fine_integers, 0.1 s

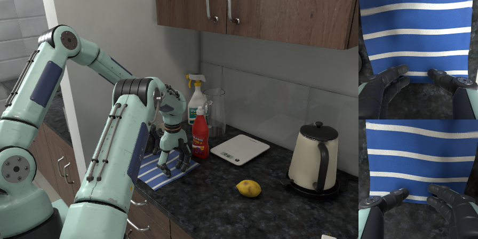R 605 217 863, 1 3 -100, 100 5 2, 42, tips 0 -33 176, 15 31 178, -15 31 178. L 600 398 863, 2 -4 -100, -100 -5 -2, 41, tips 0 33 176, 15 -31 178, -15 -31 178. Camera -24 -586 1545, 58 70 -42, 76 -65 -4
60467,21684,86272,-21568,-22659,-547,4167,0,-3275,17625,1517,3144,17793,-1517,3140,17798,59956,39826,86278,22661,-21594,623,4137,0,3286,17630,1517,-3102,17796,-1517,-3101,17794

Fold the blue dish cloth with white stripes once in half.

60480,21694,85940,-21558,-22671,-580,4216,0,-3228,17644,1517,3208,17809,-1517,3206,17829,59933,39843,85849,22666,-21604,646,4152,0,3282,17648,1517,-3138,17804,-1517,-3138,17805
